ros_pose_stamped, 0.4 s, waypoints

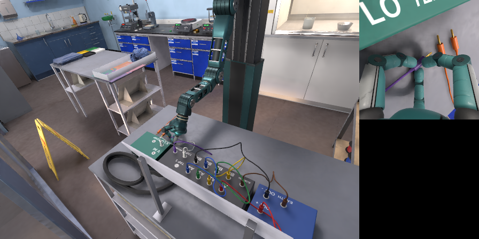R 546 9 826, 18 -48 -86, -65 -71 26, 13, tips 0 -14 137, 13 7 137, -13 8 137. Base. Camera 939 643 1503, -47 -64 -60, -74 66 -12
pose: {position: {x: 0.5458, y: 0.0092, z: 0.8255}, orientation: {x: 0.909, y: -0.321, z: 0.172, w: 0.203}}
gripper: {position: 0.0126}
thumb: {thumb_x: 0.0000, thumb_y: -0.0139, thumb_z: 0.1371}
index: {index_x: 0.0125, index_y: 0.0072, index_z: 0.1366}
middle: {middle_x: -0.0134, middle_y: 0.0077, middle_z: 0.1369}
base: {forward: 0.0000, left: 0.0000, turn_left: 0.000}

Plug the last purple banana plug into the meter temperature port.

pose: {position: {x: 0.5460, y: 0.0087, z: 0.8239}, orientation: {x: 0.909, y: -0.321, z: 0.173, w: 0.203}}
gripper: {position: 0.0000}
thumb: {thumb_x: 0.0000, thumb_y: -0.0104, thumb_z: 0.1343}
index: {index_x: 0.0088, index_y: 0.0051, index_z: 0.1336}
middle: {middle_x: -0.0081, middle_y: 0.0046, middle_z: 0.1334}
